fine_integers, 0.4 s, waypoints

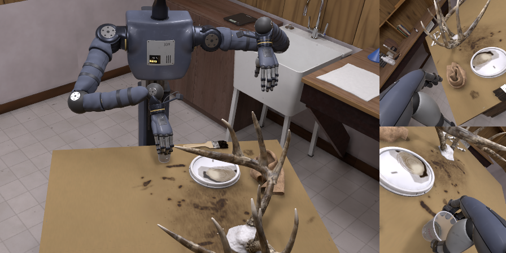R 498 -18 985, 0 0 -100, 98 22 0, 52, tips 15 15 124, 21 81 125, 4 82 125, -12 77 122, -27 91 109. L 401 374 1218, 0 0 -100, -100 0 0, 96, tips 15 12 123, 21 -106 124, 4 -106 125, -13 -107 122, -28 -104 102. Camera 1939 -231 2068, -81 17 -56, 17 98 6
49804,-1800,98482,19587,24552,-5,5226,1508,1454,12436,2106,8117,12495,399,8243,12503,-1234,7678,12164,-2739,9051,10876,40076,37438,121754,22211,-22212,-2,9600,1502,1197,12309,2111,-10564,12424,399,-10618,12530,-1256,-10691,12154,-2816,-10436,10223

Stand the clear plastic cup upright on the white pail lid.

49971,-953,101778,19542,24592,-14,3726,1520,2461,12348,2091,7425,12441,401,7931,12449,-1239,7641,12161,-2727,9065,10887,40054,37418,121772,22213,-22213,-2,9600,1502,1197,12309,2111,-10564,12424,399,-10618,12530,-1256,-10691,12154,-2816,-10436,10223
